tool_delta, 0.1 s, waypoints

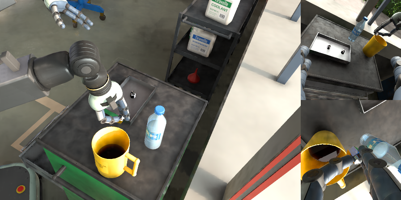R -40 561 411, 27 96 10, 76 -27 59, 10, tips 0 -5 144, 12 21 158, -12 23 157. L -227 494 776, 72 37 -59, -43 -43 -79, 126, tips 0 75 145, 12 -74 147, -12 -74 147. Camera 1720, 8 75 65, 99 -10 0

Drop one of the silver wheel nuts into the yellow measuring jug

R482476495505505514490t500511494i503490498m497487498 L500500500500500500500
